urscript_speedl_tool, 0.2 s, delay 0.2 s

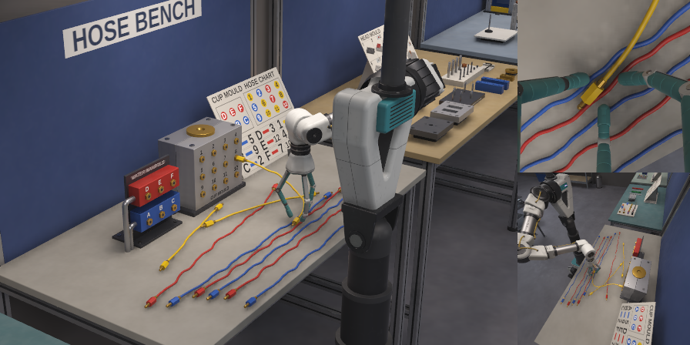R 125 1135 2266, 1 100 0, 98 -1 -22, 38, tips 0 -25 200, 22 12 200, -22 13 199. Base. Camera 1159, 0 40 92, 100 0 0

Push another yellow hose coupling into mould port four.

speedl(in_tool([0.012, -0.058, -0.003, 0.00, 0.00, 0.00]), a=5)
rq_move(200)
set_thumb([0.000, 0.000, 0.000])
set_index([0.000, 0.000, 0.000])
set_middle([0.000, 0.000, 0.000])
set_base([0.000, 0.000, 0.00])
